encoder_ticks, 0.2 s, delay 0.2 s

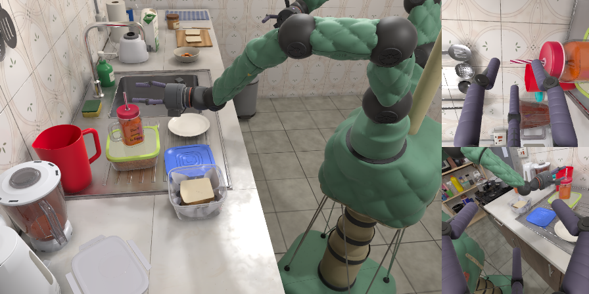R joints 10 23 21 88 60 87 31, 507 -49 375, -13 99 -7, 94 15 29, 102. L joints 21 8 66 63 12 -57 95, 687 464 251, 84 53 -4, 24 -44 -86, 51. Torso joints 301. Camera -91 1031 773, 48 -62 -62, -78 -63 2
2161,2311,2285,3050,2736,3034,2396,102,2290,2143,2804,2761,2182,1399,3130,51,301

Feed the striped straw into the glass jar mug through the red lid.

2161,2312,2285,3049,2736,3034,2396,102,2226,1914,2805,2955,2353,1527,3007,102,302
